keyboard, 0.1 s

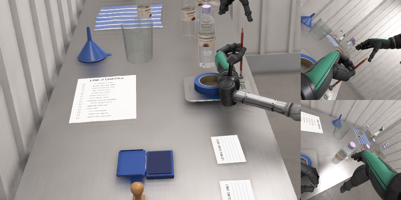R 249 619 1615, 0 100 0, -70 0 71, 96, tips 15 -12 123, 21 106 124, 4 106 125, -13 107 122, -28 104 102. L 250 699 1510, 71 -8 70, 70 17 -70, 2, tips 15 -38 124, 20 -56 125, 4 -54 125, -12 -51 121, -27 -51 109. Camera 827, -3 50 86, 100 7 0

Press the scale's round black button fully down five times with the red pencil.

L> d1 f3 x2
